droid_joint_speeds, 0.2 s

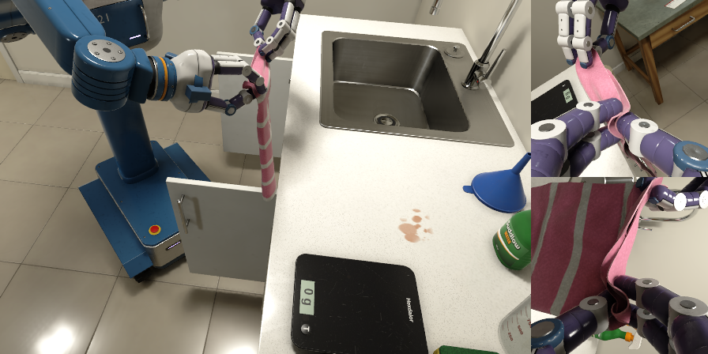R joints 132 -5 56 75 -73 -105, 706 36 1177, 16 92 -37, -3 38 93, 0, tips 0 -6 146, 12 3 148, -12 3 146. L joints 161 12 95 54 -51 -33, 626 123 1181, 42 -72 -55, -90 -25 -37, 0, tips 0 5 146, 12 -6 147, -12 -5 147. Torso joints 671. Camera 1103 -272 1526, -50 43 -75, 62 78 4

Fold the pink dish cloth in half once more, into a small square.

[0.03, 0.02, -0.02, -0.03, -0.01, 0.04, 1.00, 0.000, 0.000, 0.000, 0.000, 0.000, 0.000, 0.000, 0.000, 0.000, 0.01, -0.04, -0.05, 0.02, -0.06, 0.11, 1.00, 0.000, 0.000, 0.000, 0.000, 0.000, 0.000, 0.000, 0.000, 0.000, 0.000]
